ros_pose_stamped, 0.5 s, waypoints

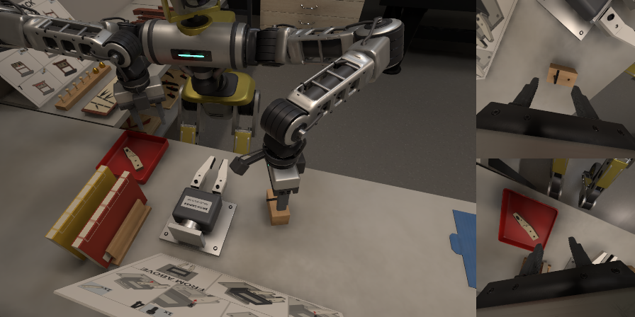R 291 -78 152, 0 0 -100, -46 89 0, 50. L 448 279 131, 0 2 -100, -96 -28 -1, 65. Base. Camera 774 269 638, -62 -14 -77, -18 98 -4
right_pose: {position: {x: 0.2906, y: -0.0779, z: 0.1516}, orientation: {x: -0.239, y: 0.971, z: -0.002, w: 0.000}}
right_gripper: {position: 0.0503}
left_pose: {position: {x: 0.4483, y: 0.2788, z: 0.1307}, orientation: {x: -0.801, y: 0.599, z: 0.008, w: 0.009}}
left_gripper: {position: 0.0647}
base: {forward: 0.0000, left: 0.0000, turn_left: 0.000}

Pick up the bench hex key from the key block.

right_pose: {position: {x: 0.2907, y: -0.0778, z: 0.1515}, orientation: {x: -0.239, y: 0.971, z: -0.003, w: 0.000}}
right_gripper: {position: 0.0497}
left_pose: {position: {x: 0.4485, y: 0.2798, z: 0.1042}, orientation: {x: -0.807, y: 0.591, z: 0.011, w: 0.008}}
left_gripper: {position: 0.0220}
base: {forward: 0.0001, left: 0.0000, turn_left: 0.000}
